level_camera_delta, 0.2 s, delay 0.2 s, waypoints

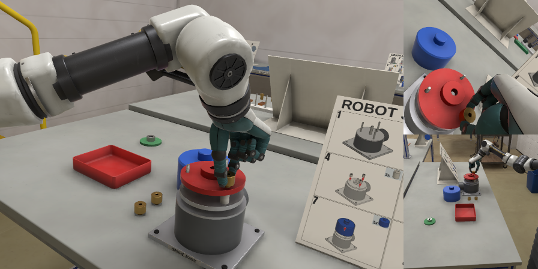R 60 235 477, 0 100 -1, 52 1 86, 9, tips 15 30 123, 16 64 125, 6 45 63, -10 42 56, -22 42 51. Base. Camera 387, 3 33 94, 100 -8 0

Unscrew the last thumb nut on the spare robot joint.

R499500501500501500503t500497500i500503500m500499500r500501500l500500500 B500500500
